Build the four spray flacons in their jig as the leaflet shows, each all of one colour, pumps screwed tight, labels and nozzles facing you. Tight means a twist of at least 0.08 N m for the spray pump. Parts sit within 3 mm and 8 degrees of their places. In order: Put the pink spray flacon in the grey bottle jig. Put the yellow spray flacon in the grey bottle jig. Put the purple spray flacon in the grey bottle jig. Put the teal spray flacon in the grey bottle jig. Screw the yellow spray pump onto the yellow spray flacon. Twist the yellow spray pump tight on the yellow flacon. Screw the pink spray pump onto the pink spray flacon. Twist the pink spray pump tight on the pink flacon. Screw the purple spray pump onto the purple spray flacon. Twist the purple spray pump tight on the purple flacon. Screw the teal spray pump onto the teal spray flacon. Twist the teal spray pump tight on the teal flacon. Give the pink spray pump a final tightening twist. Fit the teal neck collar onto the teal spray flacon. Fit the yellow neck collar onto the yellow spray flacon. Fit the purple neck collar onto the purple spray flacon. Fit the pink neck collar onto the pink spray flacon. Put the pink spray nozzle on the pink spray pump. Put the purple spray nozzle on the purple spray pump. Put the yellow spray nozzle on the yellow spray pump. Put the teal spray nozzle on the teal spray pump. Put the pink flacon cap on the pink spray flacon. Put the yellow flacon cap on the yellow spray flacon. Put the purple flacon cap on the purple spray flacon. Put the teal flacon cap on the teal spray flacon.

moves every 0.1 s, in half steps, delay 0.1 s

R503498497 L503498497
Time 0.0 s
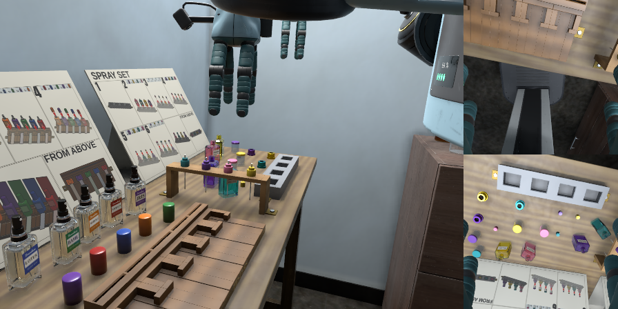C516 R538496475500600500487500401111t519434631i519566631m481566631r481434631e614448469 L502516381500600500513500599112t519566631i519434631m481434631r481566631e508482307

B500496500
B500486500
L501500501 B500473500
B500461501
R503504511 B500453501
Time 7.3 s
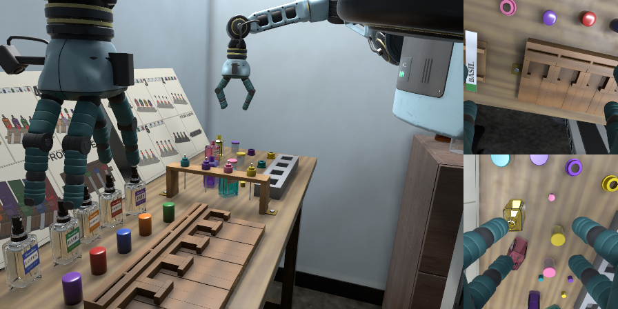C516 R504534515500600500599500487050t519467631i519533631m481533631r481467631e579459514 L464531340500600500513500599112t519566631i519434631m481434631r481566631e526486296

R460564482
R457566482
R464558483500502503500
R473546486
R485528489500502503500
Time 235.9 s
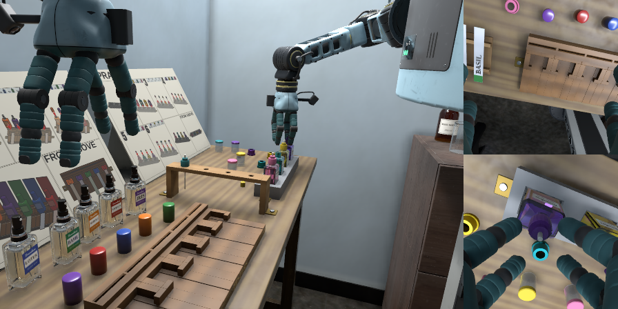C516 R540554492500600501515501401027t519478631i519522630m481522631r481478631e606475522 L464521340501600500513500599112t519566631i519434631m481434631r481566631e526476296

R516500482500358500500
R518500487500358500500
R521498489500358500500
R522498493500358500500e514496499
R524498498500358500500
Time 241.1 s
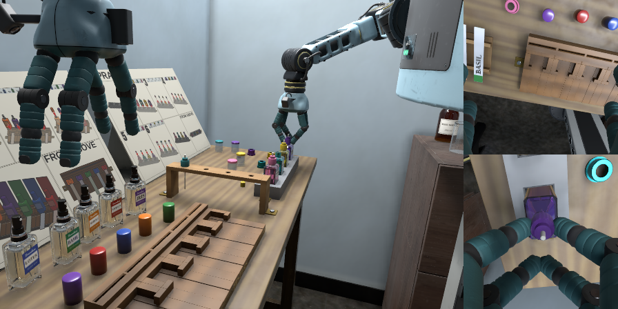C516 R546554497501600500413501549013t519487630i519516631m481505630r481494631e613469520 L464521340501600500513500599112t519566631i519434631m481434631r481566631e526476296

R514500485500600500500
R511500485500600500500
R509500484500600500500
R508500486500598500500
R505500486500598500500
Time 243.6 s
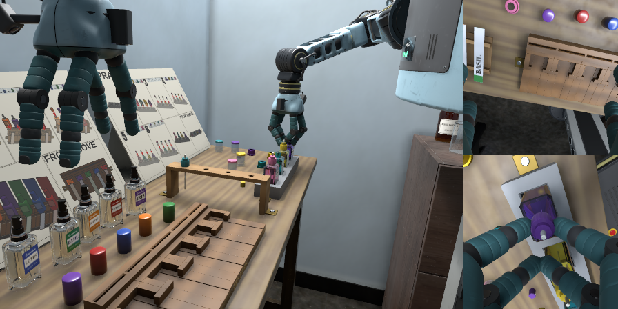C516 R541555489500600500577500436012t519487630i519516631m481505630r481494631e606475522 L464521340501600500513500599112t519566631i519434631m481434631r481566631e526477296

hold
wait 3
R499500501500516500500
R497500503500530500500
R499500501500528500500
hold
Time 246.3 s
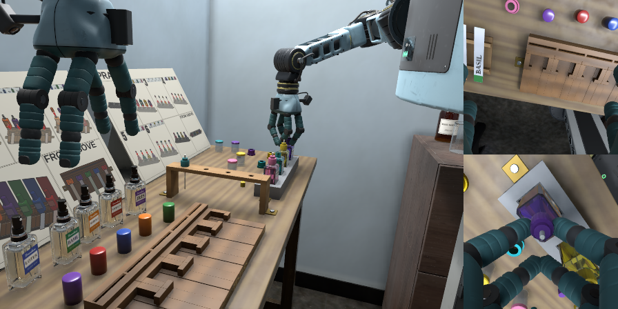C516 R540555491500600500555500416012t518487630i519515631m481504630r481495630e606475522 L464522340501600500513500599112t519566631i519434631m481434631r481566631e526477296

hold
Ri500459470
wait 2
R500500503500516500500
R499500504500528500500
R499500504501528501500
hold
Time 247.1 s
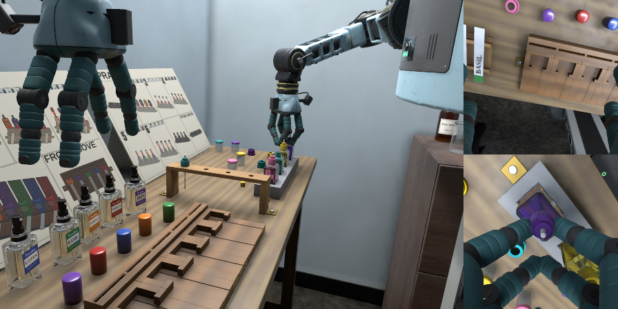C516 R540555491500600500550500413010t518488630i519515630m481504630r481495630e605475522 L464521340501600500513500599112t519566631i519434631m481434631r481566631e526477296

hold
hold
hold
R503500503500516500500
R504500504500528500500
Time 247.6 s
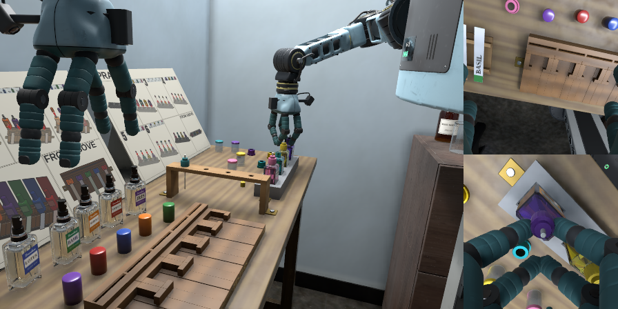C516 R540555491500600501543501410010t518488630i519515630m481504630r481495630e605475522 L464521340501600500513500599112t519566631i519434631m481434631r481566631e526477296

R504500504500528500500
hold
hold
hold
R503500500t501525486i499459470m500463469
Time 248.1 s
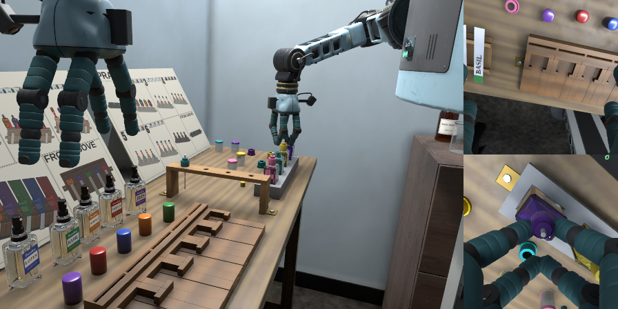C516 R540555492500600501530501405010t518488630i519515630m481504630r481495630e606475522 L464522340501600500513500599112t519566631i519434631m481434631r481566631e526477296

Ri499459470
R501500501500508500500i498459470
R502500504500524500500i498459470
R503500506500530500500i498459470
Ri498459470
Ri498459470
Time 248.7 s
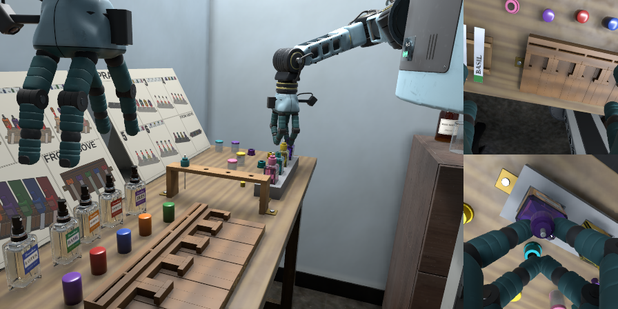C516 R540555492500600501519501402010t518488630i519515630m481504630r481495630e606475522 L464522340501600500513500599112t519566631i519434631m481434631r481566631e526477296

Ri498459470
R503500500i498459470
Ri498459470
R503500500500504500500t502525486i498459470
R503500503500516500500i498459470
R503500506500528500500i498459470
R503500506501526501500i498459470
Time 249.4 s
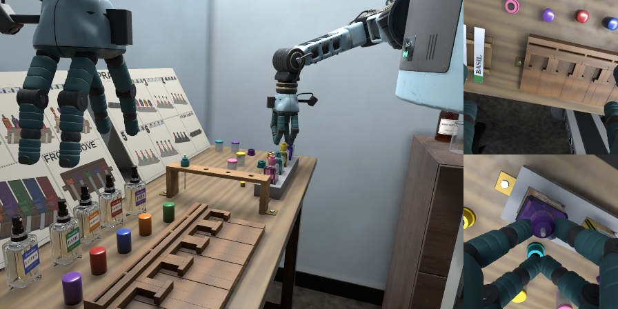C516 R540555492501600500514500401010t518488630i519515630m481504630r481495630e606475522 L464522340501600500513500599112t519566631i519434631m481434631r481566631e526477296

Ri498459470
Ri498459470
R503500500500504500500i498459470
Ri498459470
Ri498459470
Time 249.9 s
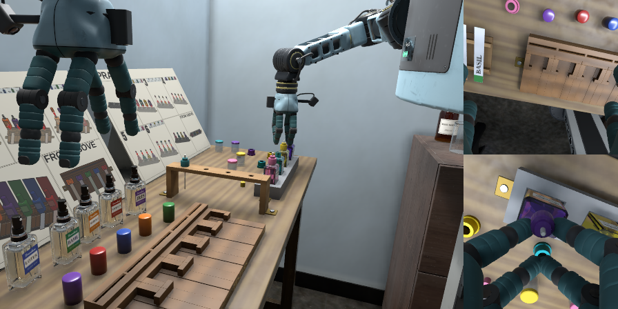C516 R540555493500600501503501400010t519488630i519515630m481504630r481495630e606474522 L464522340501600500513500599112t519566631i519434631m481434631r481566631e526477296

Ri498459469
R504500501500508500500i498459469
R504500504500522500500i498459469
R503500506500528500500i498459470
R503502503500522500500i498459470
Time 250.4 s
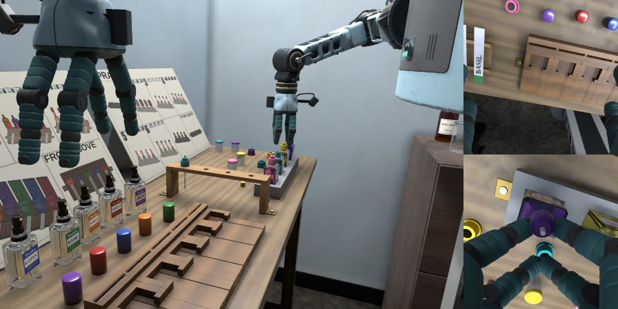C516 R540555493500600500496500400010t519488630i519515630m481504630r481495630e606474522 L464522340501600500513500599112t519566631i519434631m481434631r481566631e526477296

Ri498459470
Ri498459469
Ri498459469
Ri498459469
Rt500520491i498467480m500470479r500530479
Rt500507497i499488495m500489494r500511494
Rt500499500i500501500m500501500r500499500
Rt501497500i500503500m500503500r500497500
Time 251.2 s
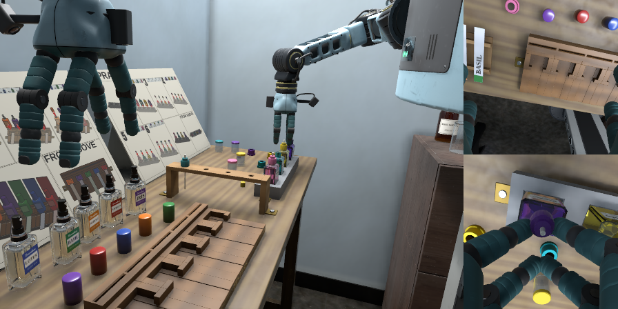C516 R540555494501600500489500401012t518488630i519516630m481505630r481494630e606474522 L464522340501600500513500599112t519566631i519434631m481434631r481566631e526477296

Rt501495500i500504500m500505500r500495500
Rt501489501i500509500m500514500r500487500
Rt500488501i500511500m500514500r500487500
Rt500493501i500508500
Rt500501500r500495500
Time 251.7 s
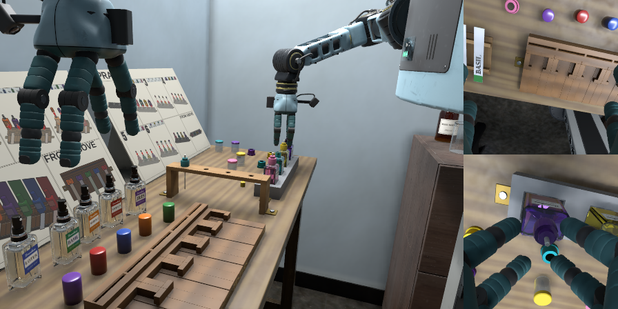C516 R540555494501600500489500401033t519476631i519525630m481518631r481482631e606474522 L464521340501600500513500599112t519566631i519434631m481434631r481566631e526477296

Rt500503500i500497500
Ri500495500
hold
hold
hold
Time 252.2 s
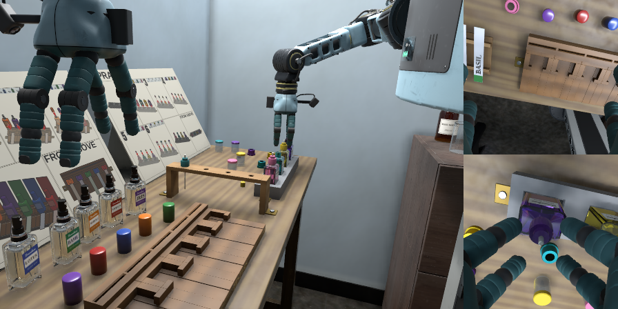C516 R540555494501600500489500401029t519478631i519523630m481522631r481479631e606474522 L464521340501600500513500599112t519566631i519434631m481434631r481566631e526477296

R501486499m500501500r500499500
R501472499
R503454500
R501444499500496500500
R491442486500474500500
R478450474500448500500
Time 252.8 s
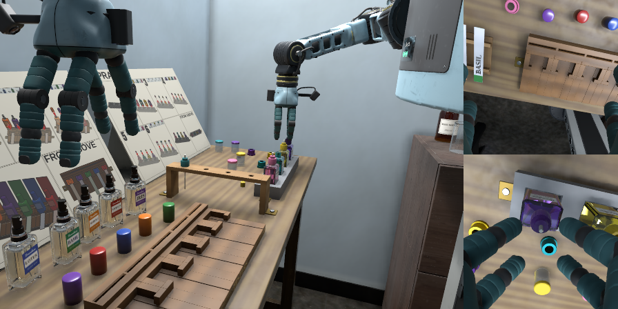C516 R540549494500600500489500401028t519478631i519522630m481522631r481478631e608473521 L464521340501600500513500599112t519566631i519434631m481434631r481566631e526477296

R462468459500416500500
R450482448500394500500
R442494441500380500500
R441496437500374500500
R441496437499374501500e410546491
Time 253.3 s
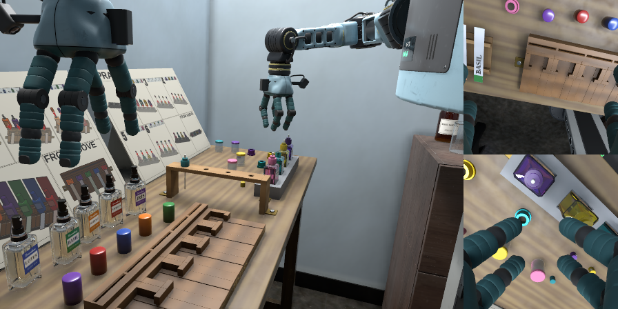C516 R532543486500600500545500411028t519478631i519522630m481522631r481478631e599478522 L464521340501600500513500599112t519566631i519434631m481434631r481566631e526477296

R441496437500372503500
R441496440500372503500
R441496440500372503500
R442496441500374500500
R442496439500374500500
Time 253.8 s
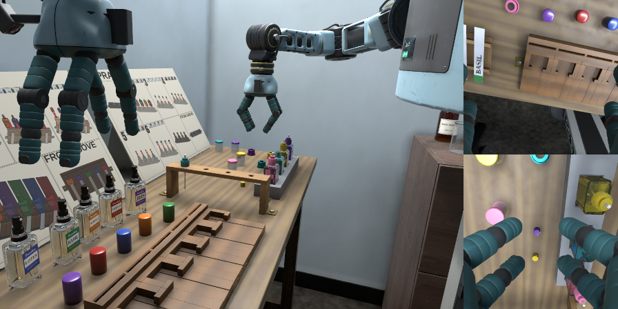C516 R519542474500600500598500480028t519478631i519522630m481522631r481478631e580487519 L464521340500600500513500599112t519566631i519434631m481434631r481566631e526477296

R442496439499374501500
R442496439500372503500
R441496440500372503500e426506456
R441498440500372503500
R441498440499374501500
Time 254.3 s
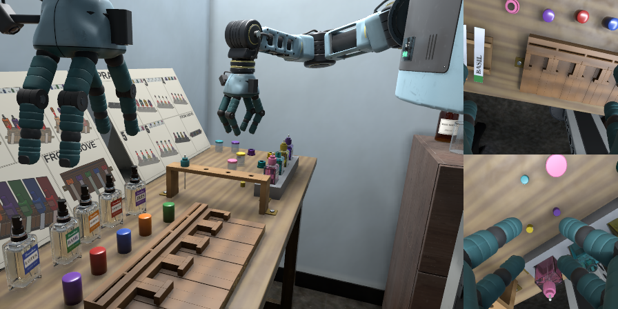C516 R506542462500600500576500565028t519478631i519522630m481522631r481478631e564492512 L464521340500600500513500599112t519566631i519434631m481434631r481566631e526476296

R442498439499374501500
R444498440499374501500
R442498439499372501500
R442498439499372501500
R442498439499372501500
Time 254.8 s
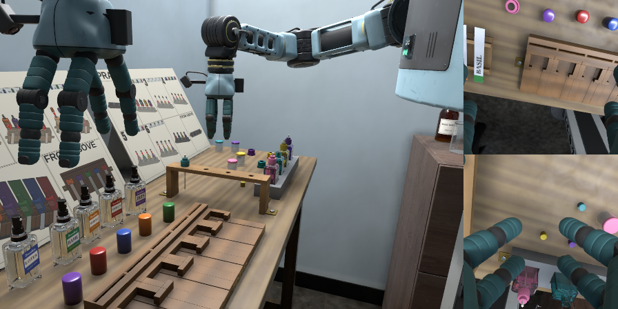C516 R494541449501600500496500600028t519478631i519522630m481522631r481478631e550492501 L464522340501600500513500599112t519566631i519434631m481434631r481566631e526476296

R442498439497374503500
R447500443497376503500
R456512454497390503500
R469524469500410503500
R482530484500436503500
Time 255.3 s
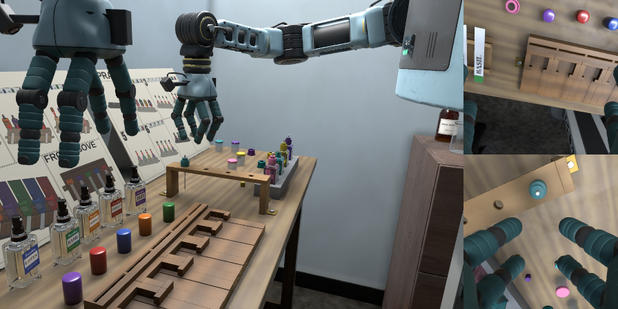C516 R482542437501600500420501560028t519478631i519522630m481522631r481478631e539490488 L464522340501600500513500599112t519566631i519434631m481434631r481566631e526476296

R493526493499460501500
R499518499499480501500
R501508501
hold
hold
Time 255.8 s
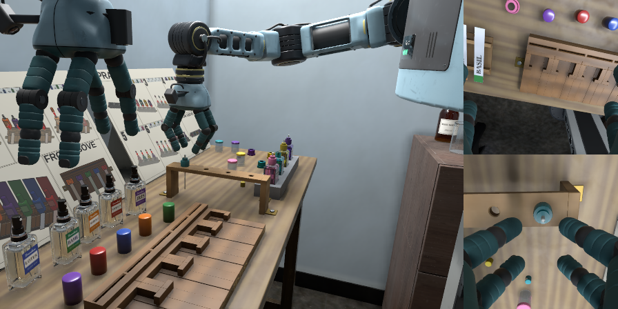C516 R479547435501600500406501533028t519478631i519522630m481522631r481478631e538491485 L464522340501600500513500599112t519566631i519434631m481434631r481566631e526476296

hold
hold
hold
R503498503
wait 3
R499502501
R497506500
R497514500
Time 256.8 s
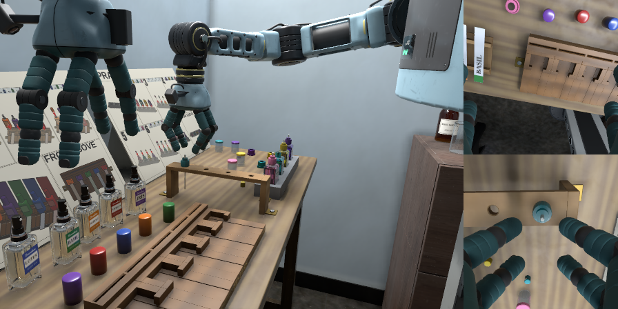C516 R479547435501600500406501533028t519478631i519522630m481522631r481478631e538491485 L464522340501600500513500599112t519566631i519434631m481434631r481566631e526476296

R499520499
R500524500
R501526501
R503524503
R503518503
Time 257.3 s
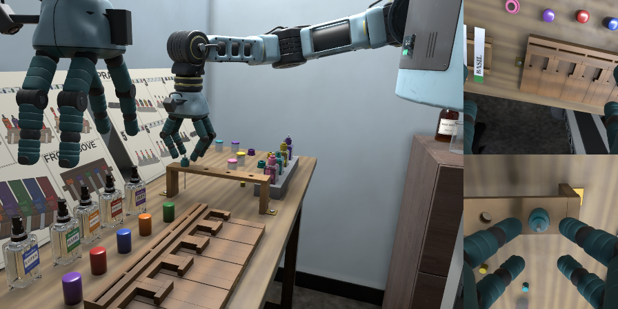C516 R478551435501600500406501533028t519478631i519522630m481522631r481478631e538493484 L464522340501600500513500599112t519566631i519434631m481434631r481566631e526476296

hold
R503504500
hold
hold
hold
R504500501
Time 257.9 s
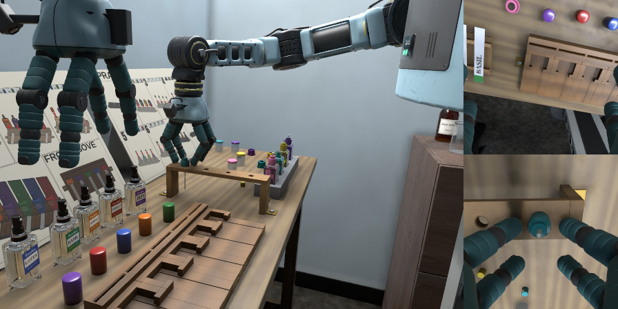C516 R479553435501600500406501533028t519478631i519522630m481522631r481478631e538494484 L464522340501600500513500599112t519566631i519434631m481434631r481566631e526476296

hold
hold
R504498501
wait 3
Rt500504500i500497500m500496500r500504500
hold
Rt500504500i500497500m500496500r500504500
Rt500504500i500497500m500496500r500504500
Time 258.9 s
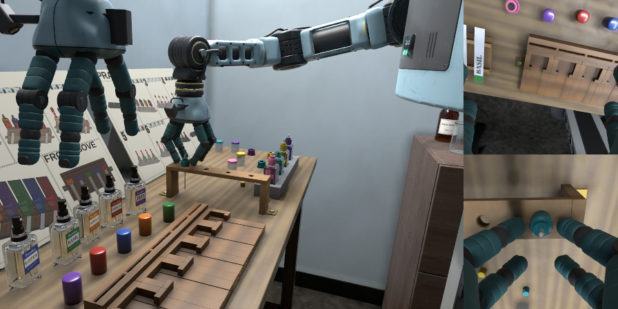C516 R479553435501600500406501533023t519481631i519520630m481520631r481481631e538494484 L464522340501600500513500599112t519566631i519434631m481434631r481566631e526476296

Rt500504500i500497500m500496500r500504500
Rt500504500i500497500m500496500r500504500
Rt500504500i500497500m500496500r500504500
Rt500499500i500501500m500496500r500504500
Rm500496500r500504500
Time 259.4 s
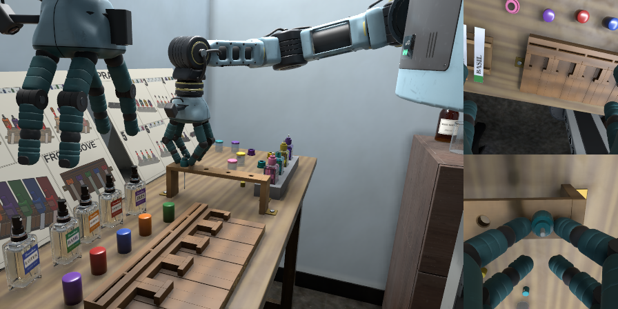C516 R479553435501600500406501533016t519485631i519518631m481514631r481486631e538494484 L464522340501600500513500599112t519566631i519434631m481434631r481566631e526476296

Ri500501500m500496500r500504500
Rm500496500r500504500
Rm500496500r500504500
Rm500496500r500504500
Rm500496500r500504500
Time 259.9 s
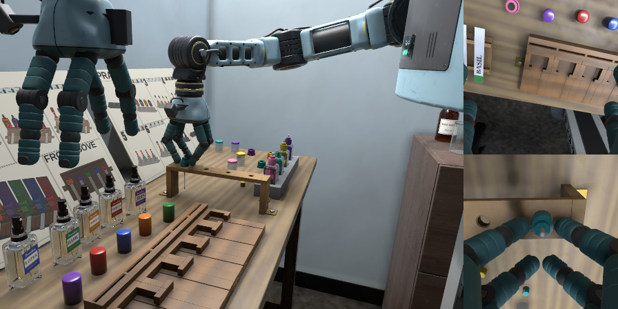C516 R479553435501600500406501533019t519484631i519519631m481509631r481492631e538494484 L464522340501600500513500599112t519566631i519434631m481434631r481566631e526476296

Rm500499500r500501500
Rt500505498i500492498m500494497r500506497
Rt500505500i500496500m500497500r500503500
Rt500502500i500499500
Rt500502499i500495498m500494497r500506497
Rt500506497i500487495m500487493r500513493
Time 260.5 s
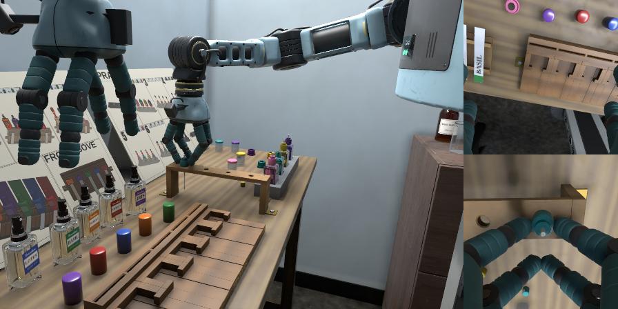C516 R479553435501600500406501533016t519486631i519518631m481507631r481493632e538494484 L464522340501600500513500599112t519566631i519434631m481434631r481566631e526476296

Rt500510495i500482493m500483490r500517490
Ri500484494
Rt500510496i500484494m500483491r500517491
Rt500506498i500490496m500489494r500511494
Rt500503500i500494498m500493497r500507497
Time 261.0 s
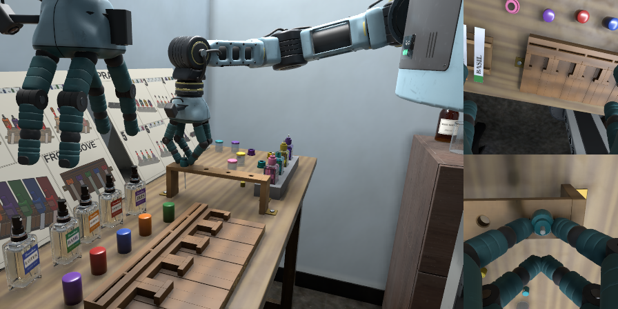C516 R479553435501600500406501533013t519487630i519516630m481505630r481495630e538494484 L464522340501600500513500599112t519566631i519434631m481434631r481566631e526476296

hold
R501496501
R501492501t500504498
R503484500
R503476500
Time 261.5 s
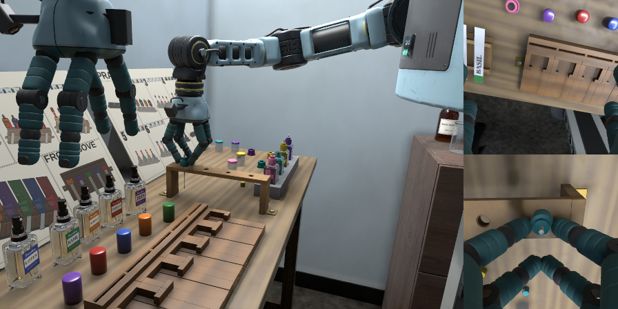C516 R479553435501600500406501533014t519486631i519516630m481506631r481494631e538494484 L464522340501600500513500599112t519566631i519434631m481434631r481566631e526476296

R504468498
R503462500
R503454500
R500446503
R500440503
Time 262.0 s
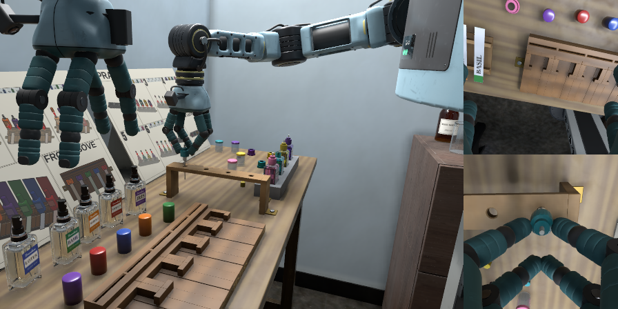C516 R479547435500600500406500533014t519486630i519516630m481506631r481494631e538491485 L464522340501600500513500599112t519566631i519434631m481434631r481566631e526476296

R502438504
R514442508500494500500
R535450518500484500500
R558464535500470500500t500505499i500493498m500491496r500509496
R578478548501460499500t500506498i500491497m500490495r500510495
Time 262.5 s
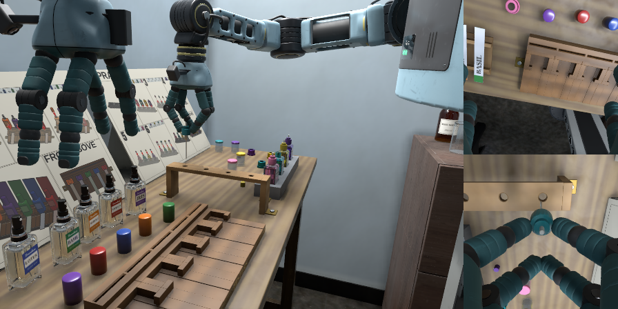C516 R481535436500600500405500530014t519486630i519516630m481506631r481494631e538486487 L464522340501600500513500599112t519566631i519434631m481434631r481566631e526476296

R591490557501454499500t500507497i500489496m500488494r500512494
R600494560500450497500t500508497i500487495m500486493r500514493
R604496561500450497500t500508497i500486494m500485492r500515492
R607494558500448497500t500509496i500484493m500483491r500517491
R608494557500448497500
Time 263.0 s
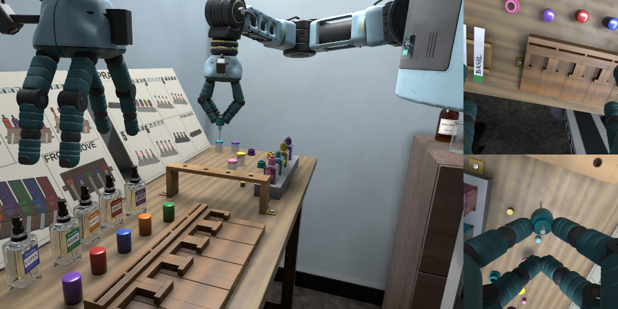C516 R498532446499600500400499500013t519487630i519516630m481506630r481495630e550485503 L464522340501600500513500599112t519566631i519434631m481434631r481566631e526476296

R607496555500448497500
R607500555500450497500t500509497
R606500557500450497500
R594506551501454499500
R575514542503462497500
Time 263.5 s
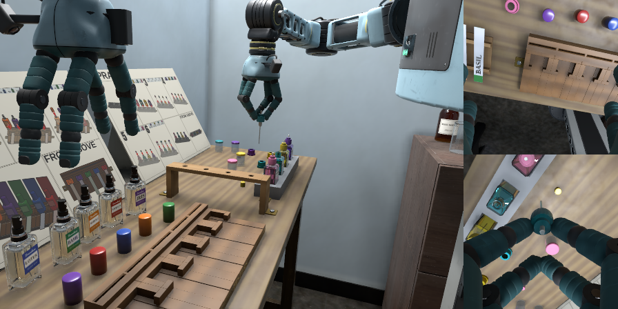C516 R520531457499600500407499464012t519487630i519515630m481505630r481495630e570483516 L464522340501600500513500599112t519566631i519434631m481434631r481566631e526476296

R551520528501474496500
R527522514
R513516507t500507497i500487495m500486493r500514493
R504510501t500504499i500493498m500491496r500509496
Rt500503499i500495498m500493497r500507497
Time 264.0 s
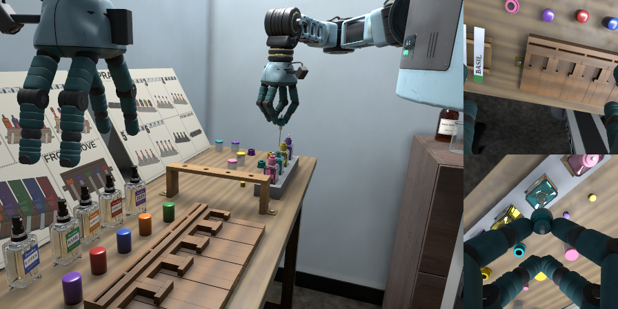C516 R530534463501600500415501448012t519487630i519515630m481506630r481495630e581482520 L464522340501600500513500599112t519566631i519434631m481434631r481566631e526476296

hold
Ri500494498
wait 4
R501498499
hold
hold
hold
R500502500
R500506503
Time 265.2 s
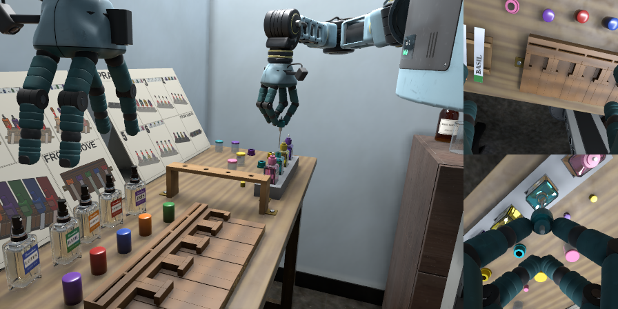C516 R530535463501600500415501448014t519486630i519516630m481506631r481494631e581482520 L464521340501600500513500599112t519566631i519434631m481434631r481566631e526476296

R500514503
R500520503
R501526501
R501530501
R500534500
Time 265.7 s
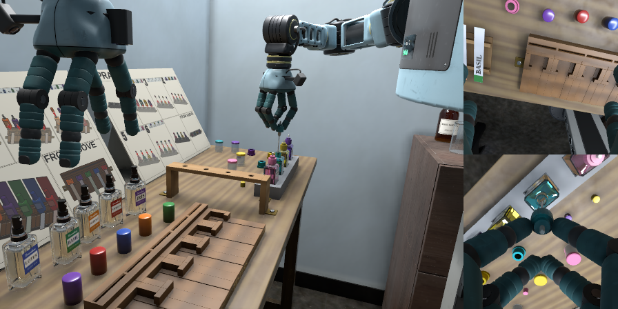C516 R529539464501600500414501448014t519486630i519516630m481506631r481494631e581483520 L464521340501600500513500599112t519566631i519434631m481434631r481566631e526476296

R501536499
R501536499
R504536498
R504532498
R504524498500500503500
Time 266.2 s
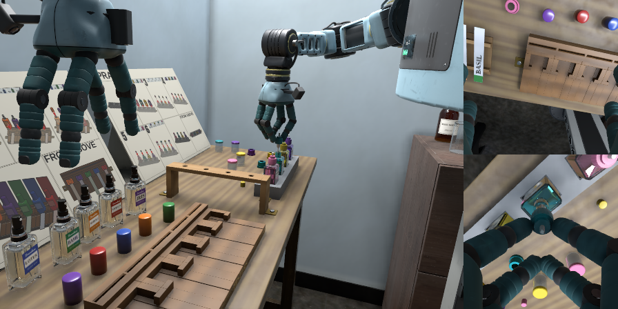C516 R529546464501600500415501448014t519486630i519516630m481506631r481494631e581485520 L464522340501600500513500599112t519566631i519434631m481434631r481566631e526476296

R503514500
hold
R503502500
hold
hold
hold
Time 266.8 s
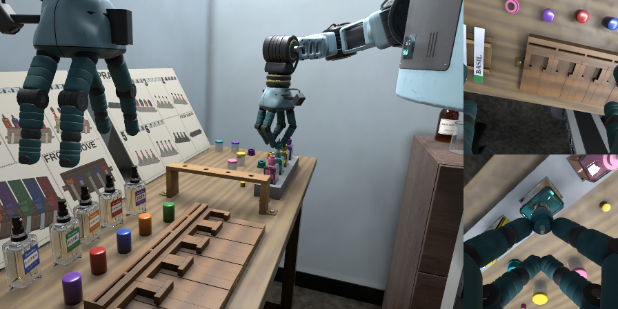C516 R529549463500600500415500448014t519486630i519516630m481506631r481494631e581486520 L464521340501600500513500599112t519566631i519434631m481434631r481566631e526476296

R503502500
R503506500
R501510499
R501512499
R501512499
R501512499
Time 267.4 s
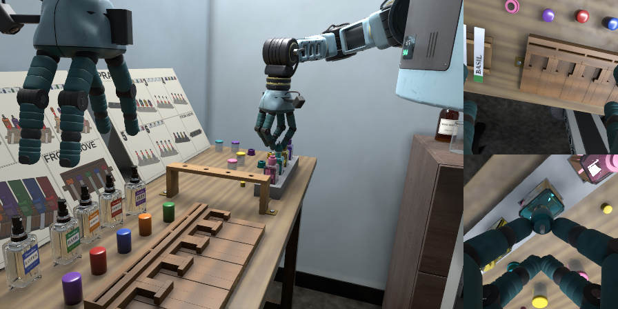C516 R529551463500600500415500448014t519486630i519516630m481506631r481494631e581486520 L464521340501600500513500599112t519566631i519434631m481434631r481566631e526476296

R503512497
R504512498
hold
R503506500t500505499i500492498m500491496r500509496
Rt500506498i500491497m500489495r500511495
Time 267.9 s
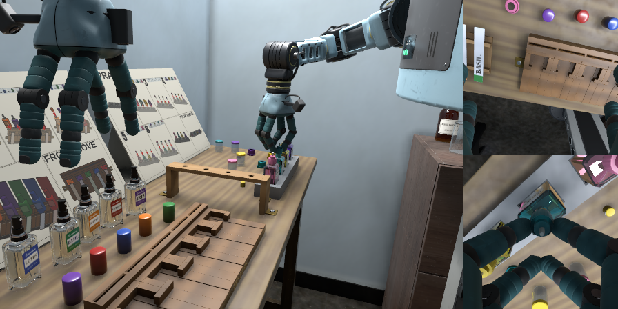C516 R530552463500600500415500448013t519486630i519516630m481506631r481494631e581487519 L464521340500600500513500599112t519566631i519434631m481434631r481566631e526476296

Rt500507498i500489497m500487494r500513494
R501504499t500508497i500487496m500486493r500515493
Rt500509497i500486495m500484492r500516492
R504504498500508500500t500510496i500485494m500483491r500517491
R506504500500524500500
R510504501500548500500
R514504502500572500500
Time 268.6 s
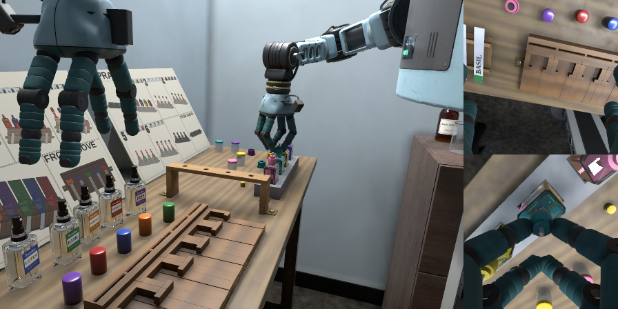C516 R530553463501600500411500454012t518487630i519515630m481506631r481495631e581487519 L464521340501600500513500599112t519566631i519434631m481434631r481566631e526476296

R517504502500590500500
R518504501500600500500
R518504498501604499500
R520504496501606499500
R518504492501606499500
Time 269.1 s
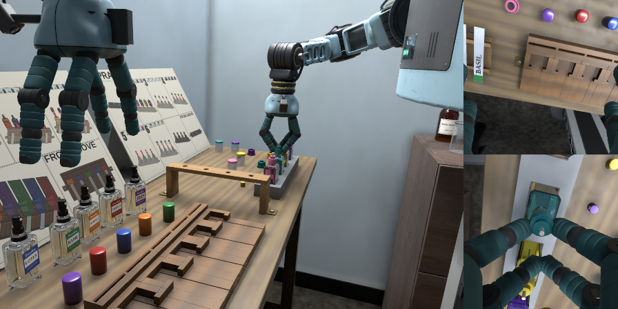C516 R533553464501600499401501516012t518487630i519515630m481506631r481495631e584487520 L464521340501600500513500599112t519566631i519434631m481434631r481566631e526476296

R517504491501606501500
R517504488500604500500
R515504487500604500500
R514502485500604500500
R512504484501604499500e486504498
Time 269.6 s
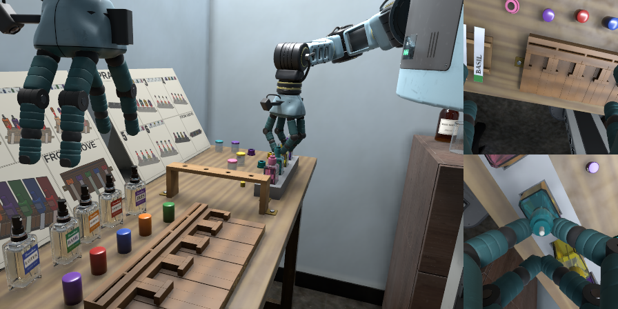C516 R536553462500600499438501579012t518487630i519515630m481506631r481495631e585487520 L464521340501600500513500599112t519566631i519434631m481434631r481566631e526476296

R508504483501606499500
R505504483500606500500
R502504483500606500500
R501504482500604500500
R499504483499604499500
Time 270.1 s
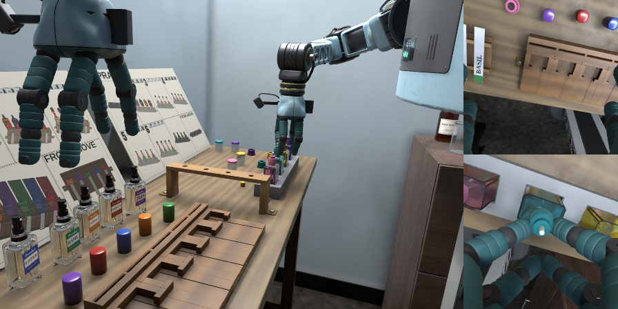C516 R537553458499600499507501600012t518487630i519515630m481506631r481495631e583489520 L464521340501600500513500599112t519566631i519434631m481434631r481566631e526477296

R495504485499604499500
R491504486499606499500
R490504488501606499500
R488504489501606499500
R487504491500604500500
